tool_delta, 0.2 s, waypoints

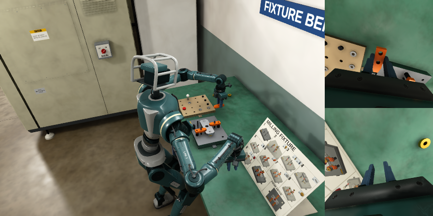R 272 1019 829, -1 100 0, -100 -1 -5, 27. L 317 982 1382, 0 100 0, 27 0 -96, 26. Base. Camera 1085, -6 57 82, 99 11 0

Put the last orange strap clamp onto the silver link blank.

R500500500 L476510487500499545475 B500500500
